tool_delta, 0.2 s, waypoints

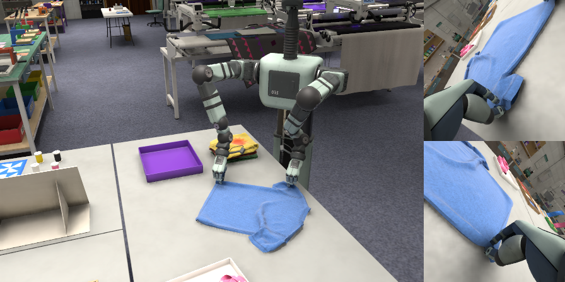R 21 876 1386, 0 100 1, -35 1 -94, 0, tips 13 33 103, 14 46 103, 6 38 53, -8 36 47. L 320 873 1342, 1 100 1, 43 -1 90, 0, tips 14 -31 104, 15 -44 104, 5 -38 53, -8 -36 47. Base. Camera 893, -1 44 90, 100 3 0

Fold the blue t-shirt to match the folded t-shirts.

R500501494503500500500t501509497i502492497m500500500r500500500 L500496484497500499500t501488496i501510496m500500500r500500500 B500500500
